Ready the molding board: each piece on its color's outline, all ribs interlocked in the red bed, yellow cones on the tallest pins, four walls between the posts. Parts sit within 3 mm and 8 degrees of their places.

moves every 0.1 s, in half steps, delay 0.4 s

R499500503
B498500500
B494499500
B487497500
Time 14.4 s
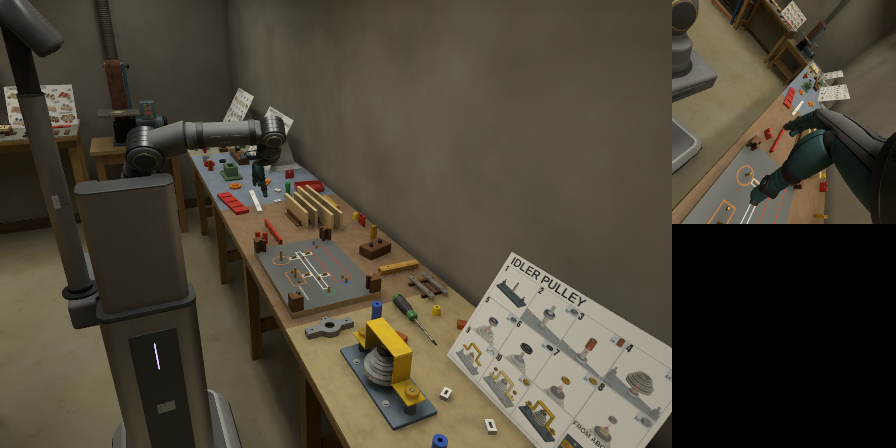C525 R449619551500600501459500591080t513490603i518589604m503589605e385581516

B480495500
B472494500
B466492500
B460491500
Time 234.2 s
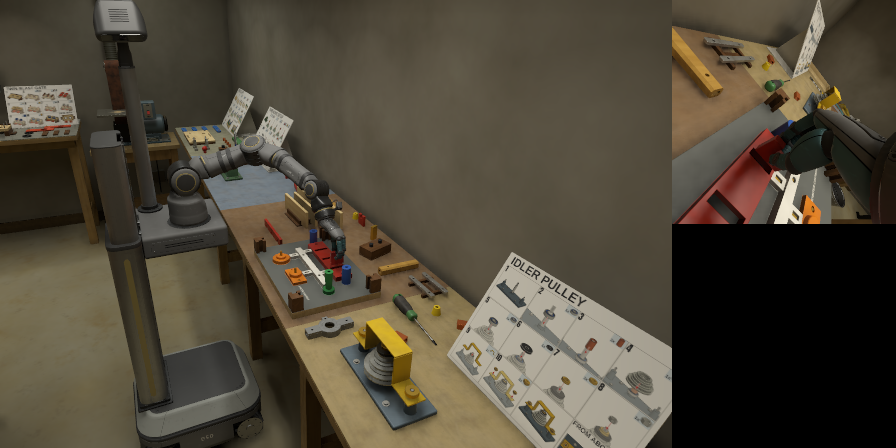C525 R504676556502600492550492414006t513531605i518550605m504549605e431614632

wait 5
R500500500t501507498
R500502500503500501500
R500502500504500502500
R500502500505500504500
R500504500505500504500
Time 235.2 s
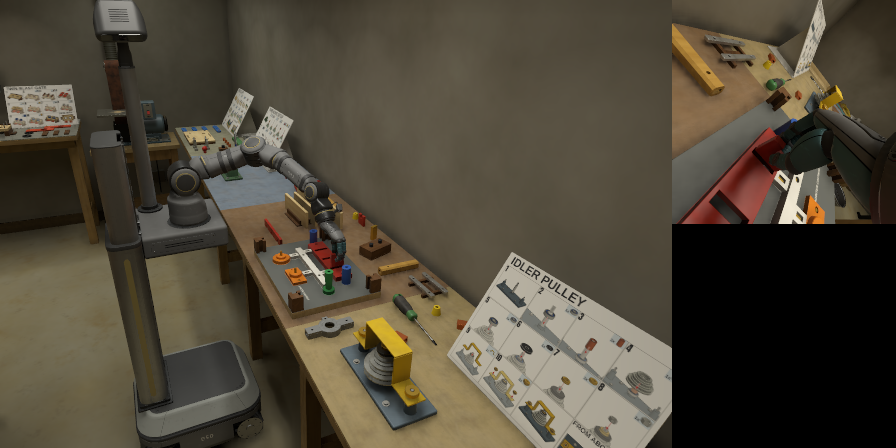C525 R504677556503600492550492414006t513531605i518550605m504549605e432615632

hold
hold
R500502500501500502500
R500500500
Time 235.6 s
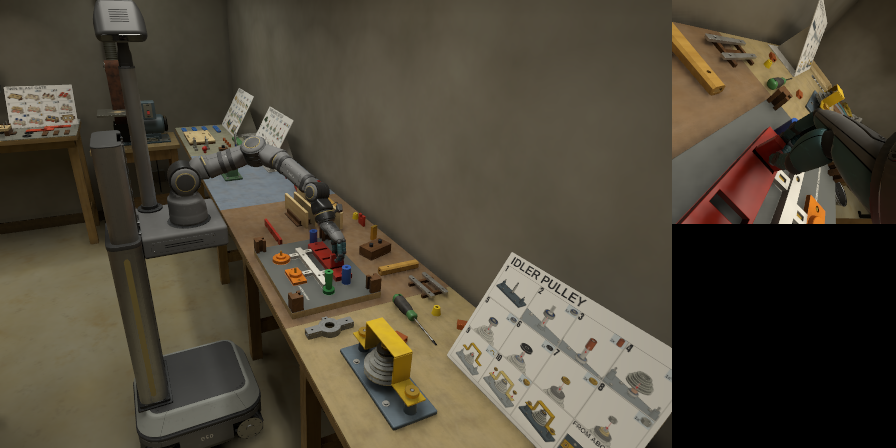C525 R504677556502600494550494414006t513531605i518550605m504549605e432614631

hold
hold
R501500497501500502500
R501504497
R501508497
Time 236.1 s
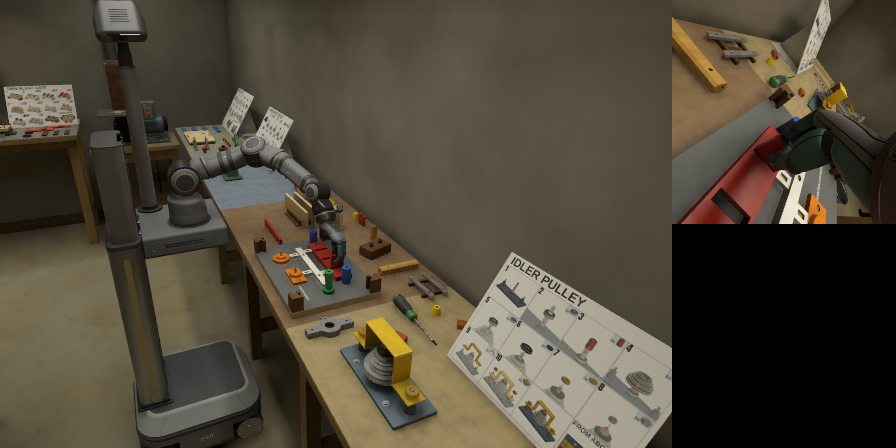C525 R504678556500600496550496413006t513531605i518550605m504549605e432615630

R500510500
R500510500
R500512500
R500512500
R500512500
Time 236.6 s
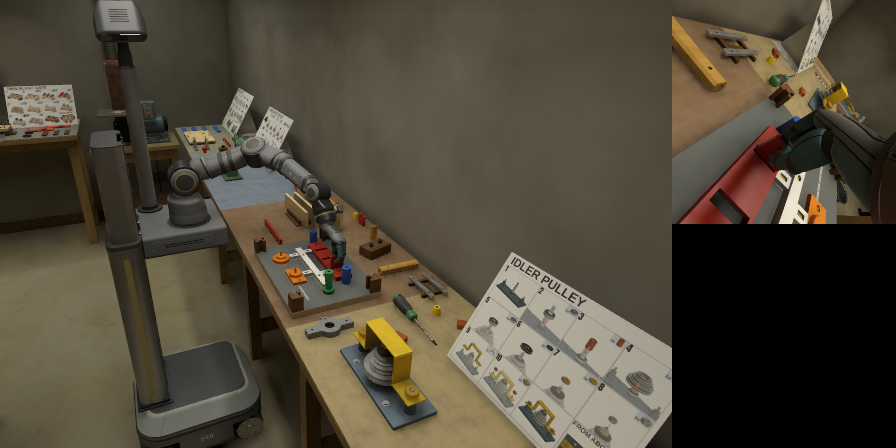C525 R504678555499600496550497413006t513531605i518550605m504549605e432615629

R500512500498500501500
R500510500
R500508500
hold
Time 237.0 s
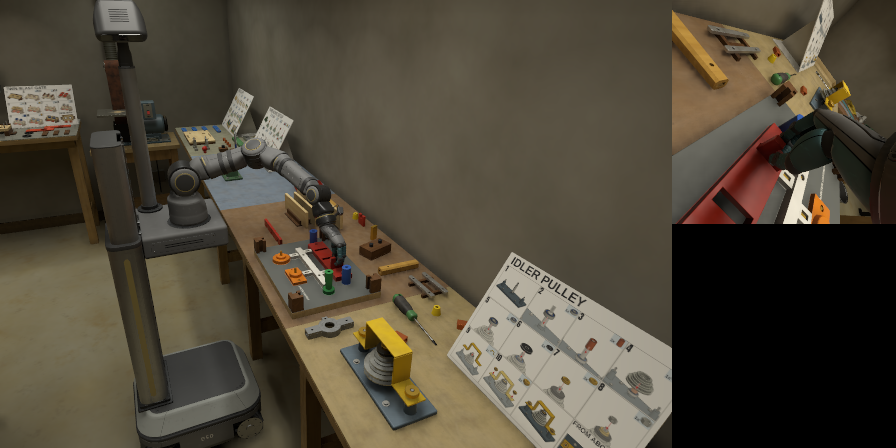C525 R504680556499600496550497413006t513531605i518550605m504549605e433616629

hold
hold
R500500500
R500502500t500505499i500498500m500497499
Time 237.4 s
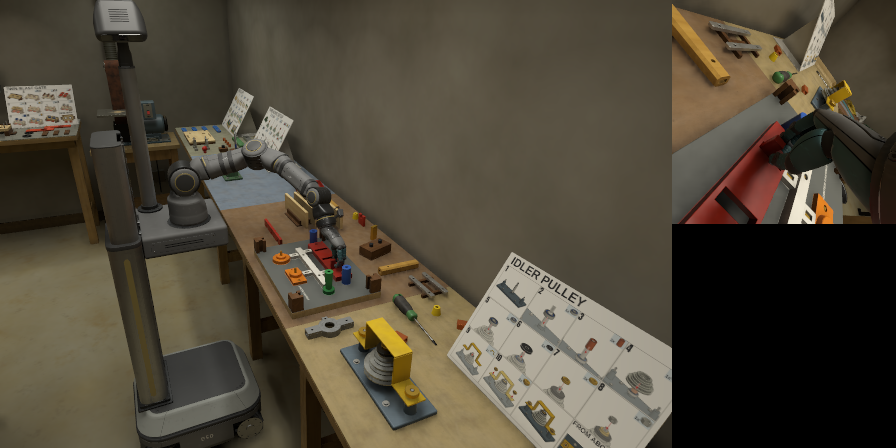C525 R504682556499600496550497413006t513531605i518550605m504549605e433617629

Rt500502500i500499500m500499500
Rt500499500i500501500m500501500
Rt500499500m500501500
Rt500498500i500502500m500502500
Rt500497500i500503500m500503500
